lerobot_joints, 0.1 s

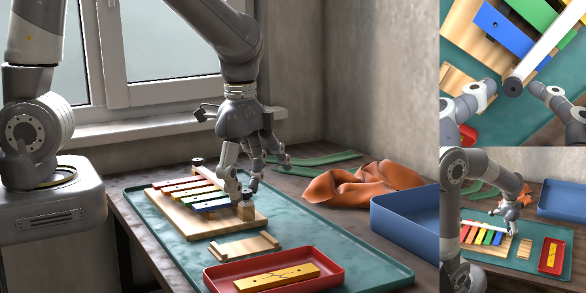R joints 21 5 3 130 -14 52 -68, 422 -120 846, 0 0 -100, 81 59 0, 42, tips 0 -34 176, 30 122 159, 0 31 178, -30 125 157. Torso joints 606. Camera 22 -1067 1197, 34 91 -25, 93 -36 -5
{"j1.pos": 21.4, "j2.pos": 5.2, "j3.pos": 3.0, "j4.pos": 129.8, "j5.pos": -13.9, "j6.pos": 52.3, "j7.pos": -68.2, "grip.pos": 27, "thumb_x.pos": 0.0, "thumb_y.pos": -33.7, "thumb_z.pos": 176.2, "index_x.pos": 30.3, "index_y.pos": 122.4, "index_z.pos": 159.1, "middle_x.pos": 0.0, "middle_y.pos": 31.5, "middle_z.pos": 178.3, "ring_x.pos": -30.3, "ring_y.pos": 124.5, "ring_z.pos": 157.0, "t1.pos": 605.6}

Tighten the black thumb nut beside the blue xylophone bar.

{"j1.pos": 22.8, "j2.pos": 5.4, "j3.pos": 4.3, "j4.pos": 129.6, "j5.pos": -14.1, "j6.pos": 52.5, "j7.pos": -91.7, "grip.pos": 28, "thumb_x.pos": 0.0, "thumb_y.pos": -34.3, "thumb_z.pos": 175.5, "index_x.pos": 30.3, "index_y.pos": 125.6, "index_z.pos": 155.9, "middle_x.pos": 0.0, "middle_y.pos": 31.6, "middle_z.pos": 178.2, "ring_x.pos": -30.3, "ring_y.pos": 124.6, "ring_z.pos": 157.0, "t1.pos": 605.7}
